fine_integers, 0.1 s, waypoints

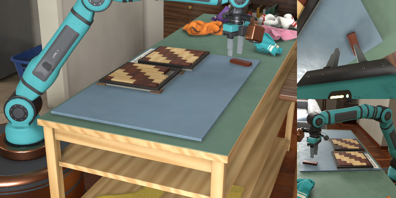R 955 128 65, 0 -1 -100, 68 74 -1, 45. Camera 938 -1744 612, -17 91 -38, 98 18 -1
95524,12753,6454,-11414,-29269,87,4460

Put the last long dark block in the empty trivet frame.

98215,14227,5162,-9352,-30018,-23,4460
